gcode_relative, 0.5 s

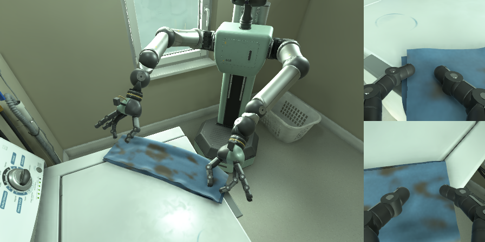R 905 -293 982, 76 -2 -65, -3 -100 -1, 36, tips 0 -28 145, 23 103 129, 0 26 146, -23 102 129. L 946 90 937, 93 -16 -34, -20 -98 -8, 23, tips 0 21 145, 23 -103 129, 0 -19 147, -23 -102 129. Camera 1307 128 1537, -68 -29 -67, -37 93 -3

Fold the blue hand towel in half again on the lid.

T1 G91 G1 X0.0 Y-0.1 Z0.0 A0.0 B0.0 C0.0 S36.5
T2 G91 G1 X9.7 Y-2.6 Z12.9 A-3.3 B1.6 C0.0 S21.9
